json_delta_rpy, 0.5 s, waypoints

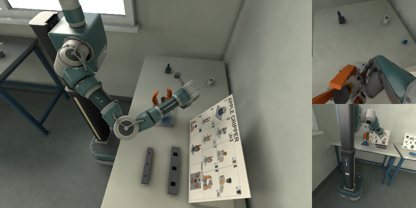R 488 -80 896, -61 -11 -79, 51 71 -49, 3, tips 17 33 106, 19 58 108, 6 44 67, -10 41 60, -22 40 55. Base. Camera 476 -661 1653, -8 60 -79, 99 13 -1

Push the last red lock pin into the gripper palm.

{"arm": {"position": {"x": -9.7, "y": 6.9, "z": 0.9}, "grip": 0.00, "thumb": {"thumb_x": 0.4, "thumb_y": 1.3, "thumb_z": -1.3}, "index": {"index_x": 0.0, "index_y": -3.4, "index_z": -1.5}, "middle": {"middle_x": 0.0, "middle_y": 0.0, "middle_z": 1.0}, "ring": {"ring_x": -0.1, "ring_y": 0.0, "ring_z": 0.0}, "little": {"little_x": 0.5, "little_y": 0.5, "little_z": -0.5}}, "base": {"forward": -0.2, "left": 0.2, "turn_left": 0.0}}
